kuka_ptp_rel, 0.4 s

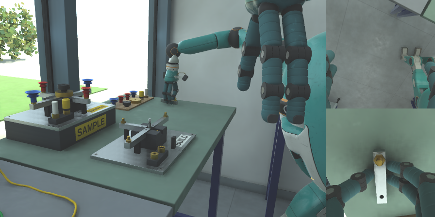R joints 95 98 -82 84 104 -75 -55, 493 -525 838, 0 0 -100, 47 88 1, 17, tips 0 -18 145, 12 17 147, -12 16 147. L joints 45 129 -9 95 127 -97 101, 392 465 1088, 0 0 -100, 0 -100 0, 126, tips 0 75 145, 12 -74 147, -12 -74 147. Torso joints 387. Base. Camera 497 790 1150, 2 -96 -26, -100 -3 3

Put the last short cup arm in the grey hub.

R: GRIP(0.0)
R: SET_thumb({thumb_x 0.0, thumb_y 11.6, thumb_z -4.6})
R: SET_index({index_x 0.0, index_y -9.4, index_z -3.6})
R: SET_middle({middle_x 0.0, middle_y -8.8, middle_z -3.4})
